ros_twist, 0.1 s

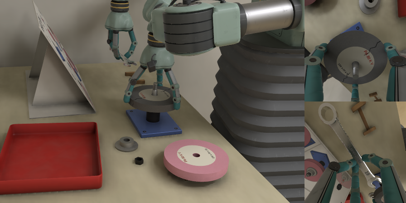R 488 -272 123, 0 0 -100, -64 77 0, 9, tips 0 -5 145, 24 12 146, -5 3 145. L 406 -3 86, 0 0 -100, 98 18 0, 142, tips 0 81 147, 68 -39 147, -69 -40 146. Base. Camera 590 954 493, -17 -90 -40, -99 16 6

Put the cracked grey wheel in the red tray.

right_twist: {linear: {x: 0.000, y: 0.000, z: 0.000}, angular: {x: 0.00, y: 0.00, z: 0.00}}
right_gripper: {position: 0.015}
right_thumb: {thumb_x: 0.000, thumb_y: 0.000, thumb_z: 0.000}
right_index: {index_x: 0.000, index_y: 0.000, index_z: 0.000}
right_middle: {middle_x: 0.000, middle_y: 0.000, middle_z: 0.000}
left_twist: {linear: {x: 0.002, y: -0.001, z: 0.090}, angular: {x: 0.00, y: 0.00, z: 0.00}}
left_gripper: {position: 0.128}
left_thumb: {thumb_x: 0.000, thumb_y: 0.000, thumb_z: 0.000}
left_index: {index_x: 0.000, index_y: 0.000, index_z: 0.000}
left_middle: {middle_x: 0.000, middle_y: 0.000, middle_z: 0.000}
cmd_vel: {linear: {x: 0.000, y: 0.000}, angular: {z: 0.00}}
